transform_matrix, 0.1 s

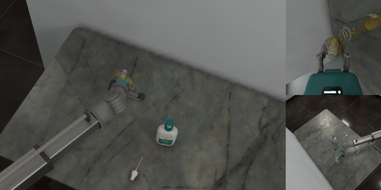R 1019 -301 91, 88 22 -43, -45 5 -89, 35. Camera 210 -633 1379, 50 15 -85, 38 -92 7
matrix: 0.175 -0.447 0.878 1.019 -0.975 0.046 0.217 -0.301 -0.137 -0.894 -0.427 0.091; gripper: 0.035

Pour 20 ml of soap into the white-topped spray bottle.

matrix: 0.174 -0.449 0.876 1.019 -0.975 0.045 0.217 -0.301 -0.137 -0.892 -0.430 0.092; gripper: 0.025
